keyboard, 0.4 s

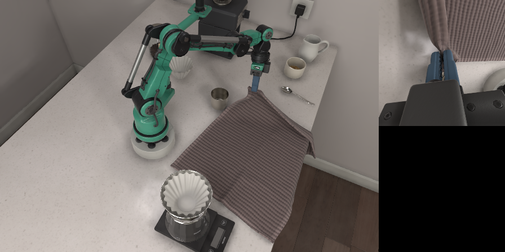R 213 707 688, -2 96 -29, -35 -28 -89, 4. Camera 841, 0 80 60, 100 0 0

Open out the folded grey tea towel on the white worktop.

> d14 f42 w61 k6 e13 l1 x4
